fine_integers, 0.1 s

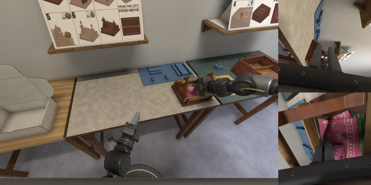R 631 -359 65, 70 17 -70, -68 -16 -72, 3. L 389 8 105, 94 -34 -9, 8 -3 100, 15. Base. Head 0 50. Camera 127 0 599, 64 0 -77, 0 -100 0
63128,-35921,6499,-19129,15093,-6377,262,38904,793,10512,14260,10039,9140,1547,0,0,0,14,8725

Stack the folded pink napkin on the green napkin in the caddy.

63129,-35933,6487,-19124,15096,-6380,1762,38919,817,10504,14254,10032,9141,1547,2,1,-2,12,8725
